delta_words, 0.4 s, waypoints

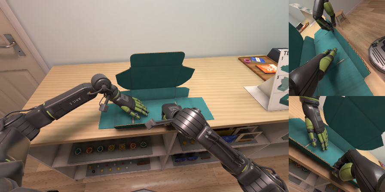R 92 480 308, -1 99 10, -10 -10 99, 0, tips 16 38 124, 22 50 126, 4 51 125, -12 50 121, -27 48 109. L -89 528 371, -14 99 -1, -99 -14 -10, 30, tips 55 -103 75, 26 -143 97, 5 -154 102, -17 -145 97, -40 -123 85. Base. Head 12 46. Camera 1383, 0 72 70, 100 0 0

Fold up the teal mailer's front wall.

R left 1 up 2 away 12 tipnear 10 tipright 1t502532484i497481491m500494497r500498499l500500500 L left 2 down 4 near 1 tipnear 1 tipleft 2 close 4t500500500i500500500m501507508r500501500 E500500
